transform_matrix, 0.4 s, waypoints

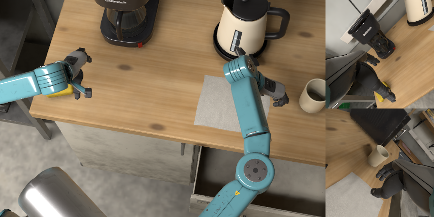R 631 -437 981, 0 -1 -100, 3 -100 1, 36, tips 15 22 125, 24 72 126, 6 72 125. L 558 102 1092, 0 0 -100, -100 0 0, 96, tips 15 12 123, 21 -106 124, 4 -106 125. Camera -5 -269 2344, 37 9 -92, 19 -98 -2
right matrix: 1.000 0.030 0.000 0.631 0.030 -1.000 -0.005 -0.437 0.000 0.005 -1.000 0.981; gripper: 0.036; thumb: 0.015 0.022 0.125; index: 0.024 0.072 0.126; middle: 0.006 0.072 0.125
left matrix: 0.000 -1.000 0.000 0.558 -1.000 0.000 0.000 0.102 0.000 0.000 -1.000 1.092; gripper: 0.096; thumb: 0.015 0.012 0.123; index: 0.021 -0.106 0.124; middle: 0.004 -0.106 0.125

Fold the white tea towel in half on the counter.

right matrix: 1.000 0.030 0.002 0.632 0.030 -1.000 -0.005 -0.445 0.002 0.005 -1.000 0.916; gripper: 0.035
left matrix: 0.000 -1.000 0.000 0.558 -1.000 0.000 0.000 0.103 0.000 0.000 -1.000 1.092
